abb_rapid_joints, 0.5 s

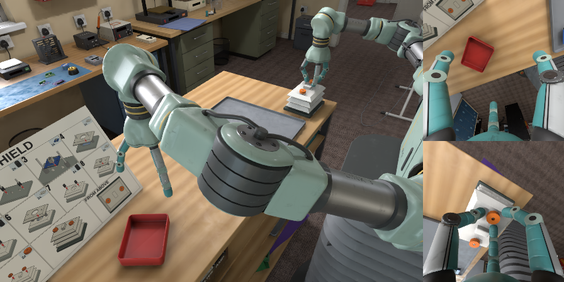R joints 104 73 -94 95 -128 122 -13, 443 -482 107, 0 0 -100, -99 12 0, 35, tips 0 -25 147, 22 13 147, -22 13 147. L joints 121 37 -115 65 -105 118 -106, 579 328 220, 0 0 -100, 0 -100 0, 142, tips 0 82 147, 71 -41 147, -71 -41 147. Torso joints 306. Base. Camera 207 631 655, 45 -64 -62, -84 -54 -5
T_ROB_R: MoveAbsJ [103.5,72.8,-93.6,94.6,-127.6,122.4,-13.1], vmax, fine, tool0;
T_ROB_R: g_MoveTo 34.7;
T_ROB_R: Set_thumb [0.0,-25.2,146.6];
T_ROB_R: Set_index [22.0,13.0,146.8];
T_ROB_R: Set_middle [-21.8,12.7,146.9];
T_ROB_L: MoveAbsJ [121.1,36.9,-115.1,64.8,-105.4,117.8,-106.0], vmax, fine, tool0;
T_ROB_L: g_MoveTo 142.1;
T_ROB_L: Set_thumb [0.0,82.0,146.6];
T_ROB_L: Set_index [71.1,-41.0,146.5];
T_ROB_L: Set_middle [-71.1,-41.0,146.5];
Set_torso [305.8];
Set_base [0.0,0.0,0.0];

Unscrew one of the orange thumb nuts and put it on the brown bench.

T_ROB_R: MoveAbsJ [99.0,72.8,-87.5,94.5,-130.4,125.3,57.3], vmax, fine, tool0;
T_ROB_R: g_MoveTo 34.6;
T_ROB_R: Set_thumb [0.0,-25.2,146.8];
T_ROB_R: Set_index [22.8,13.5,146.4];
T_ROB_R: Set_middle [-22.0,12.9,146.7];
T_ROB_L: MoveAbsJ [121.2,36.8,-115.2,64.7,-105.4,117.8,-106.1], vmax, fine, tool0;
Set_base [0.2,-0.2,0.0];
